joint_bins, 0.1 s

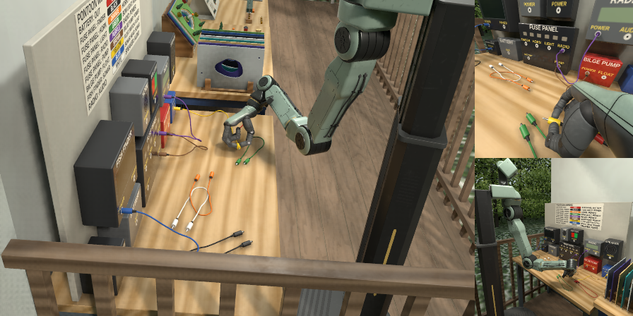R joints 51 14 88 46 -110 -49, 445 -207 28, -20 45 -87, 93 38 -2, 0, tips 21 41 128, 26 67 131, 8 52 78, -14 50 70. Torso joints 614. Base. Camera 80 1264 964, 20 -82 -54, -96 -28 6

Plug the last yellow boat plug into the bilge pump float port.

127 126 139 125 135 151 0 128 128 128 128 128 128 128 128 127 128 128 127 128 128 128 128
